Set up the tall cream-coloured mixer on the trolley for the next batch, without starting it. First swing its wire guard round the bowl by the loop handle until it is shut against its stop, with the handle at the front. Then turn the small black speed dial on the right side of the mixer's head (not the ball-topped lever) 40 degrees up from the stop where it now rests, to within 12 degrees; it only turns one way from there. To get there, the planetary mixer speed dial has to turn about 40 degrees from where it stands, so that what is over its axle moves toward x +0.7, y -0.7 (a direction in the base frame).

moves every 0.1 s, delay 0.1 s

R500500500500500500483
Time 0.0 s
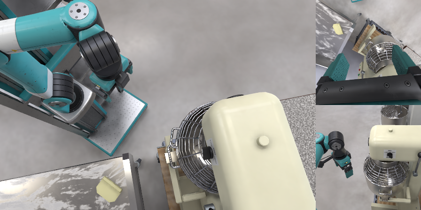C575 R471659308500600500555500584094e404618319

R503503497499502501500
R507508493496505502500
R514516487494508502500
R520523483492512502487
R522528480492515500500
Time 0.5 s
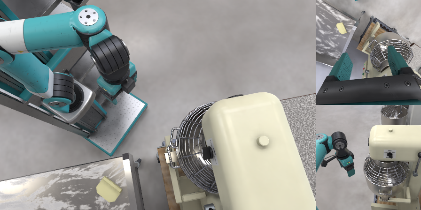C575 R477665303496600492564508576064e408618319

R526533480492516498486
R524536480494517496500
R525541481496518495486
R522543482498518494500
R521545483500517492490
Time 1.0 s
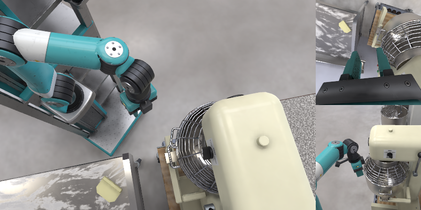C575 R489685293498599484585511552036e418619318

R521547484501517491500
R520547486502517491500
R520545488503516491500
R519542489505516490500
R518540491505516490500
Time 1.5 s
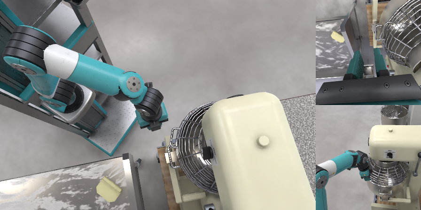C575 R500710286508599488597495524026e431622313

R518539492505515491500
R518538493506515491500
R518538492507515491500
R517534494506514491500
R515531495505512493500
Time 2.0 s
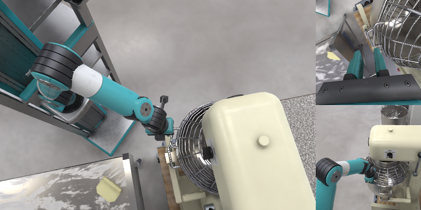C575 R510729282521598494598479496026e445628305

R512526497504509495500
R509520498503505496500
R505512499
R501505499500501499500
hold
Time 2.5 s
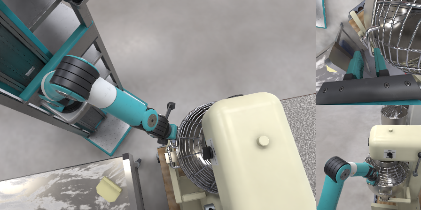C575 R513739281526597496596474486026e452632301

hold
R501501500
R503508500
R506517499
R508523498
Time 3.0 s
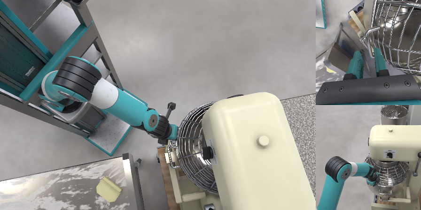C575 R514741281526597496596474486026e453633301

R507524498
R505520499
R505517500
R504512500
R502507500
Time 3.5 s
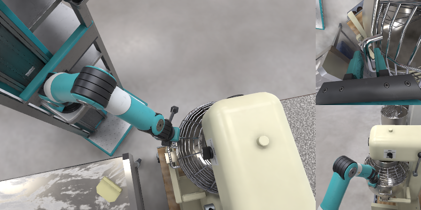C575 R518752280526597496596474486026e462640298

R500503500
hold
hold
R500502500501500501474
hold
hold
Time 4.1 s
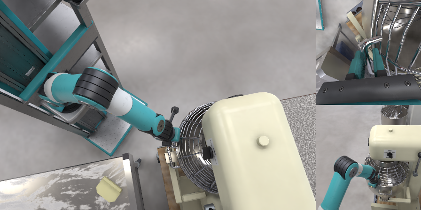C575 R518752281526597497596474486011e463641298

hold
R500501501500502500500
R501501507500505500500
R503501516500510500500
R506501526500515500500
